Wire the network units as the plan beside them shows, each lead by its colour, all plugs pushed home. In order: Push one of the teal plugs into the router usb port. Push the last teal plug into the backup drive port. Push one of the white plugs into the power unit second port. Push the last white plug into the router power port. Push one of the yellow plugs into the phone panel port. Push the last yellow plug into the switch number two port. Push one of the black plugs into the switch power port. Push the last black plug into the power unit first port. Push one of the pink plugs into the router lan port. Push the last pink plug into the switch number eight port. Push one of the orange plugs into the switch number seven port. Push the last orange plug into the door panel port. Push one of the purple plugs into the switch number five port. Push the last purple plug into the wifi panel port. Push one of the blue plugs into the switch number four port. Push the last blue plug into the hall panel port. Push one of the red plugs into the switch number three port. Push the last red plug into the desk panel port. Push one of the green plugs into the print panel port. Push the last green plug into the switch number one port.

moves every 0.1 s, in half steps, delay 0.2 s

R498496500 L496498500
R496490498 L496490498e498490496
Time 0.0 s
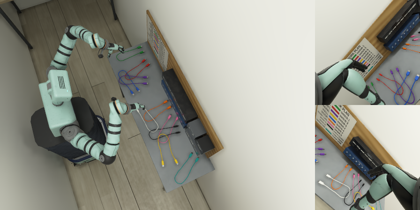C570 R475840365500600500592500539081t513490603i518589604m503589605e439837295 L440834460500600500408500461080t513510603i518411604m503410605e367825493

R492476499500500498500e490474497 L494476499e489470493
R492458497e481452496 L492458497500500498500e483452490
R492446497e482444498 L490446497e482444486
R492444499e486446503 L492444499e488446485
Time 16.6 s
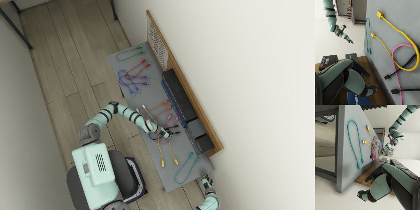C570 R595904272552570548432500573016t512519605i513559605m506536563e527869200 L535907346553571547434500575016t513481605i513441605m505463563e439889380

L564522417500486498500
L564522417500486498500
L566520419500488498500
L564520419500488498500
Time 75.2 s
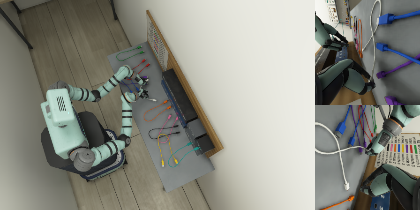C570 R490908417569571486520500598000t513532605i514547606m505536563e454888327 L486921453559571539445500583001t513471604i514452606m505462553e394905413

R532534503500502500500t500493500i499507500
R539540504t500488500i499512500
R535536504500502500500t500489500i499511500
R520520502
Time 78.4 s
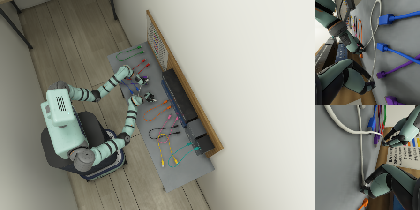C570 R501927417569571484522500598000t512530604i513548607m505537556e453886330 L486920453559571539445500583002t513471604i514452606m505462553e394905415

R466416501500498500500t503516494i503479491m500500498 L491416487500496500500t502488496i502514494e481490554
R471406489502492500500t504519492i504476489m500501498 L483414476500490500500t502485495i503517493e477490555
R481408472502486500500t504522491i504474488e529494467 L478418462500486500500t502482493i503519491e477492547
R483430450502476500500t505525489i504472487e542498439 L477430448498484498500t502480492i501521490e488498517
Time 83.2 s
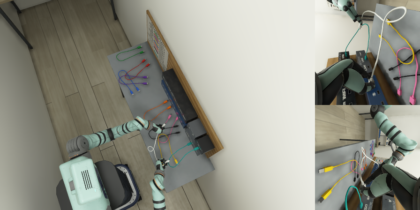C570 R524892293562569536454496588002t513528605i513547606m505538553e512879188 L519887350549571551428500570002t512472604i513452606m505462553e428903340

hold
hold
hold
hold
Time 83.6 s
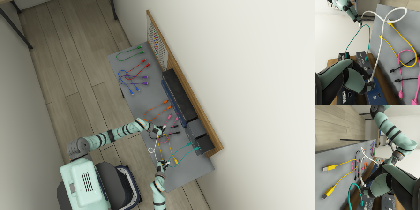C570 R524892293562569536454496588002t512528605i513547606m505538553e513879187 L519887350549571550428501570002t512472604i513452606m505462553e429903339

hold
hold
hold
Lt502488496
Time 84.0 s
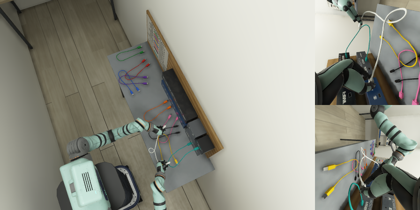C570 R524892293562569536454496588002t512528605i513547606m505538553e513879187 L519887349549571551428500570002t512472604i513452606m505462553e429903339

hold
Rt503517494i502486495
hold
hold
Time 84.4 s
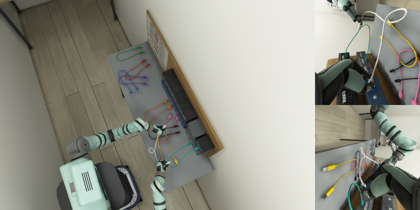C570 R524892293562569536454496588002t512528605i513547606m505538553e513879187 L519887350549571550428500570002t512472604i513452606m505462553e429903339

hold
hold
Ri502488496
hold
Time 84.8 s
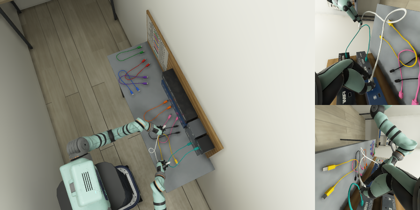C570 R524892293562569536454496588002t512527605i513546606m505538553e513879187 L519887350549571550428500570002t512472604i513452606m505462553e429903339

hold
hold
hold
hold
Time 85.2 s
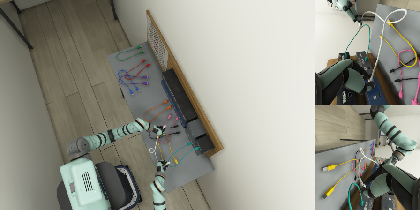C570 R524892293562569536454496588002t513527605i514546606m505538553e513879187 L519887350549571550428500570002t512472604i513452606m505462553e429903339

hold
hold
hold
hold
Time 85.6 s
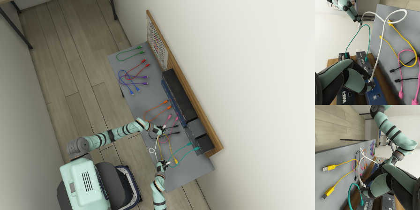C570 R524892293562569536454496588002t513527605i514546606m505538553e513879187 L519887350549571550428500570002t512472604i513452606m505462553e429903339

hold
Rt503519493i502489496
hold
hold
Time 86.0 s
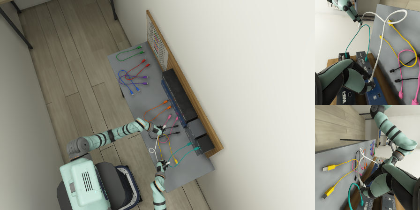C570 R524892293562569536454496588002t513527605i514546606m505538553e513879187 L519887350549571550428500570002t512472604i513452606m505462553e429903339

hold
hold
hold
hold
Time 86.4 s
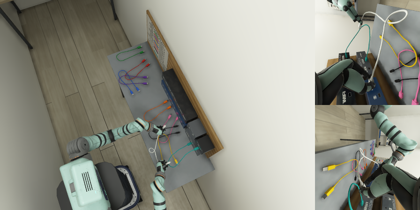C570 R524892293562569536454496588002t513527605i514546606m505538553e513879187 L519887350549571550428500570002t512472604i513452606m505462553e429903339

hold
hold
hold
hold
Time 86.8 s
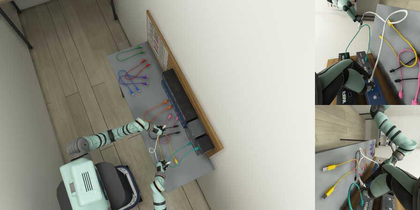C570 R524892293562569536454496588002t513527605i514546606m505538553e513879187 L519887350549571550428500570002t512472604i513452606m505462553e429903339

hold
hold
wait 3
Lt503488496
hold
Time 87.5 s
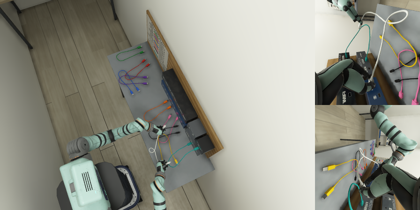C570 R524892293562569536454496588002t514527605i514546606m505538553e513879187 L519887350549571550428500570002t512472604i513452606m505462553e429903339

L500496496
R498496500497498508500 L508496479
R500496500494498517500 L520496460e517494492
R500496502490496523500 L525496451500498500500e518488502
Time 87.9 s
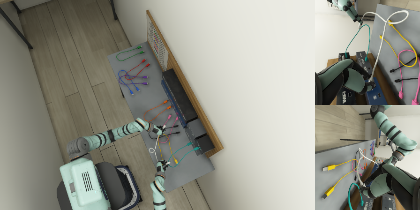C570 R524892293562570536453496588002t514527605i514546606m505538553e513878187 L519887349549571550428500570002t514472604i513452606m505462553e430903338

R503496506489496529500 L523494451e518490498
R522496514489496527500t502520493i502487496 L513494471t501487496i503513495
R545500524490496523500t502518494i502488496 L501496490t500488496i502512495
R559502530
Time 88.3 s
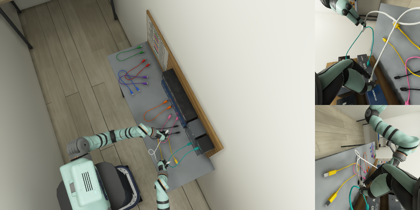C570 R525892294546583532452493588002t514527605i514546606m505538553e517871191 L525887339549571551428500569002t514472604i513452606m505462553e433902337

R568502533498500504500t502520492i503484494
R572504533t502521491i503480492 Lt501489496i502512496
R572506533t502523490i502476489
R568508531t504524489i501473487
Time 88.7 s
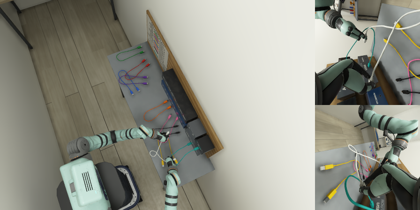C570 R539894301538588529452492587000t514530604i517549607m505538553e519868200 L525887339549571551428500569002t513471604i513452605m505462553e433902337

R563510530t504524489i504469484
R559512530t504526488i505468483
R555512528
R547508523
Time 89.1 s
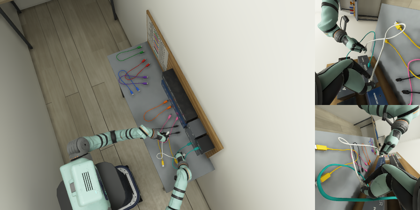C570 R555897308538588529451492587000t511531604i513548607m505538553e519867213 L525887339549571551428500569002t513471604i514452606m505462553e433902337

R534504517
R519500508
hold
Rt505520492i504474488
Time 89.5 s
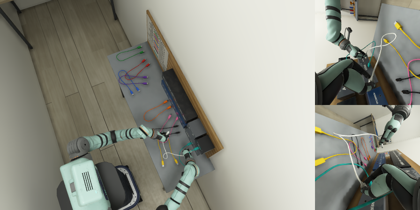C570 R564899313538588529451492587000t509531604i514548607m505538553e517865223 L525887339549571551428500569002t513471604i514452606m505462553e433902337

Rt505513496i502482493
Rt505512496
hold
Ri494487494
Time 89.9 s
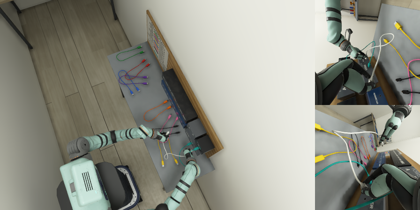C570 R565899313539587529452492587000t508531604i520545606m505538553e517865223 L525887339549571551428500569002t513471604i514452606m505462553e433902337

hold
R496494498
hold
hold
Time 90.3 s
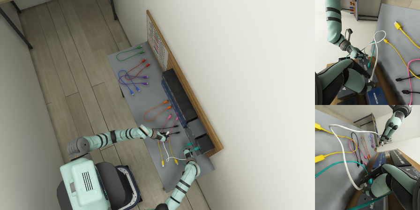C570 R565899313539587529452492587000t506533603i523542605m505538553e517865222 L525887339549571551428500569002t513471604i514452606m505462553e433902337

hold
Ri493490496
hold
R496496498
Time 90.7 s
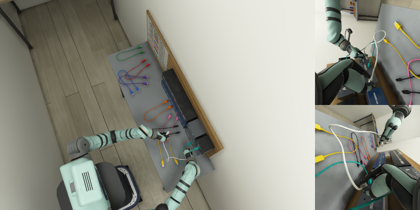C570 R564899313539587529452492587000t505534603i523541605m505538553e517865222 L525887339549571551428500569002t513471604i514452606m505462553e433902337

Rt509512497i500484493
hold
hold
hold
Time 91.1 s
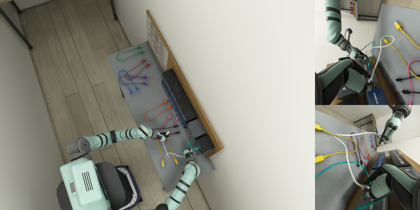C570 R564899313539587529452492587000t505528604i514545606m505538553e517865222 L525887339549571551428500569002t513471604i514452606m505462553e433902337

hold
hold
hold
hold
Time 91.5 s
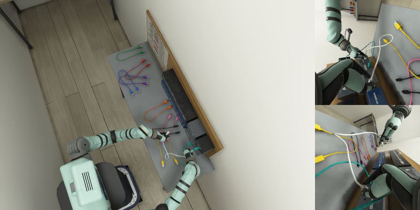C570 R564899313539587529452492587001t505527604i514544606m505538553e517865222 L525887339549571551428500569002t513471604i514452606m505462553e433902337

hold
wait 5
R498498496503500492500
R495500494507502485500
R495502492508502483500
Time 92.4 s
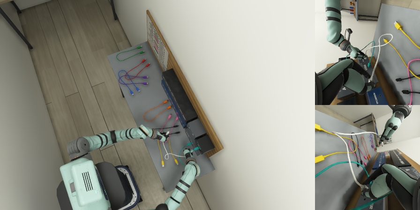C570 R564898313540587529452492587001t506527604i514544606m505538553e517866221 L525887339549571551428500569002t513471604i514452606m505462553e433902337

R493500495510502483500
R493502495510504481500
R493504495508504481500
R495502494508502481500
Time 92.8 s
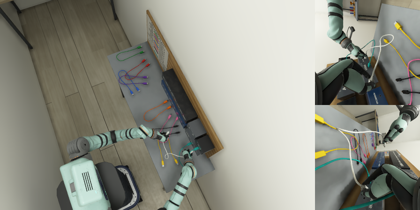C570 R564899312551579534452493588001t506527604i514544606m505538553e517870214 L525887339549571551428500569002t513471604i514452606m505462553e433902337

R496502496510502481500
R496502496508502483500
R495502494507502485500
R496500496505502489500
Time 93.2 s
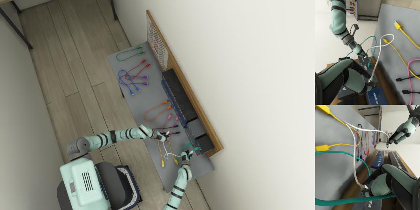C570 R564900311563568537454494588001t506527605i514544606m505538553e516875210 L525887339549571551428500569002t513471604i514452606m505462553e433902337

hold
hold
R498494500499504508500
R500494502500508516500
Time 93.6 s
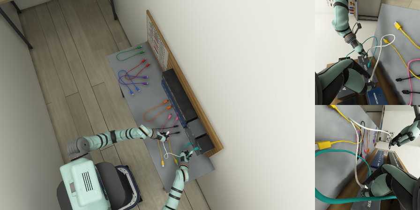C570 R563901310567564539454495589001t506527605i514544606m505538553e515877208 L525887339549571551428500569002t513471604i514452606m505462553e433902337

R500494502500510518500
R498494500500510520500
R498494500500512520500
R498494502500512520500
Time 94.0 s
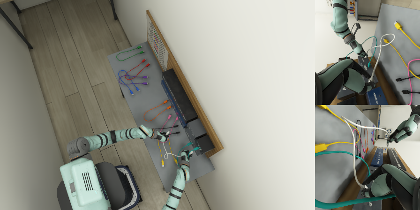C570 R564901311561571534460490591001t506527605i514544606m505538553e515875210 L525887339549571551428500569002t513471604i514452606m505462553e433902337

R500494502500510520500
R500494500498510520500
R500492500500512520500
R500494500500512520500
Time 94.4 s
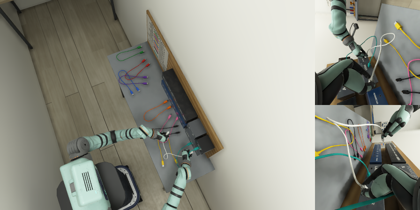C570 R564900311552580530470484594001t506527605i514544606m505538553e516873213 L525887339549571551428500569002t513471604i514452606m505462553e433902337

R500494502500510520500
R500494502500510520500
R500494502500510518500
R500496500500510516500
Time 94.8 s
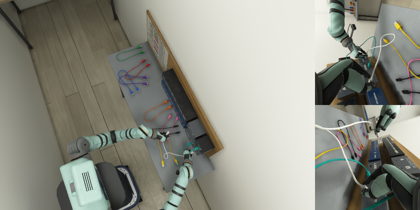C570 R564900311541587526481481596001t506527605i514544606m505538553e516871216 L525887339549571551428500569002t513471604i514452606m505462553e433902337

R498496498499506510500
hold
hold
hold
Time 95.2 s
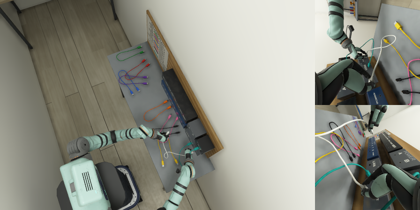C570 R565900312534591523488480597001t506527605i514544606m505538553e517870217 L525887339549571551428500569002t513471604i514452606m505462553e433902337

hold
R500496502500504496500
R502496504499508492500
R504496504499508494500
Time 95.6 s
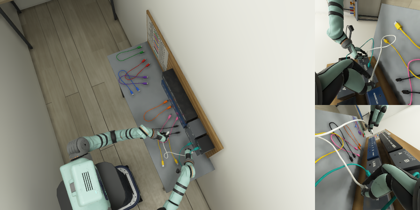C570 R565900312534591523489480597001t506527605i514544606m505538553e517870217 L525887339549571551428500569002t513471604i514452606m505462553e433902337

R506498503500504496500
R507498505
R507498505 Lt502489497i502513495
Rt507518495i502484494
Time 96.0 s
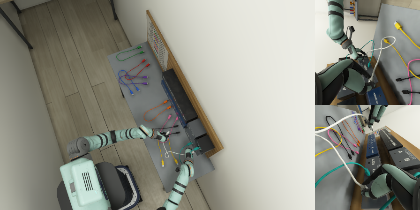C570 R566900313539590521492480598001t506527605i514544606m505538553e516870219 L525887339549571551428500569002t513471604i514452606m505462553e433902337

R502496500t507521493i503482492
Rt507524491i503479490
Rt506526490i502477488
Rt507529488i504475486
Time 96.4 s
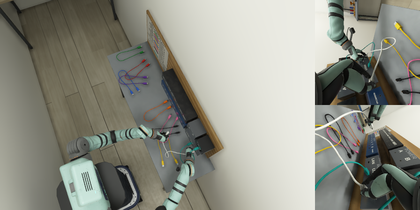C570 R567900313539590521492480598001t508527605i516544606m505538553e516869220 L525887339549571551428500569002t514472604i514452606m505462553e433902337

Rt509531487i505473485
hold
hold
hold
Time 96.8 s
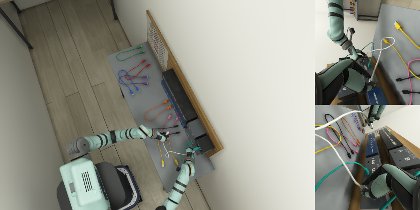C570 R567900313539590521492480598001t506527605i515542605m505538553e516869220 L525887339549571551428500569002t514472604i514452606m505462553e433902337

hold
R506498503t511536482i506471482
R511498505t511537481i506470481
R513496507 L500498500
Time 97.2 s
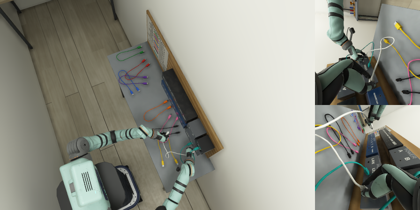C570 R567900313539590521492480598001t506526605i515542605m505538553e516869220 L525887339549571551428500569002t514472604i514452606m505462553e433902337

R515498507
R515498509t512537482
R519498508i506470480
hold
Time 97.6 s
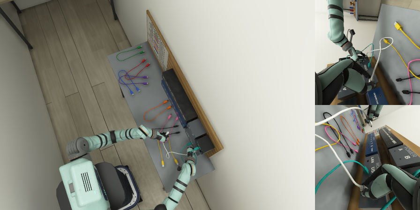C570 R569900314539590521492481598001t507526605i515541605m505538553e516868223 L524886338549571551428500569002t514472604i514452606m505462553e433902337

hold
R506500499
R497500494
R497500494
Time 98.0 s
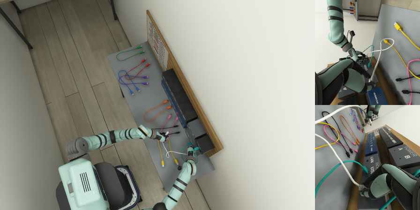C570 R569900315539590521492481598002t509525605i515541605m505538553e516868224 L524886338549571551428501569002t514472604i514452606m505462553e433902337

hold
hold
hold
hold
